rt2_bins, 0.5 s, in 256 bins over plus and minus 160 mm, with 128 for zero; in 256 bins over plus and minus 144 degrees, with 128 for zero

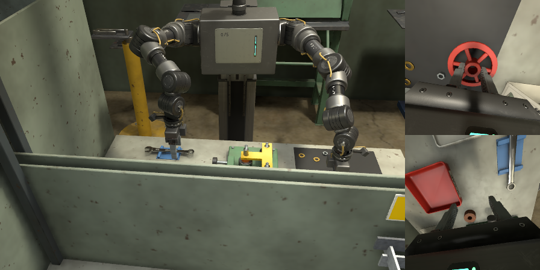R 629 -239 148, 0 0 -100, -100 6 0, 72. L 678 371 44, 0 0 -100, 100 -7 0, 36. Camera 1691 -22 1019, -80 -8 -60, -7 100 -4

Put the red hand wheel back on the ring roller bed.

0 128 128 128 128 128 128 88 122 94 211 128 128 128 195
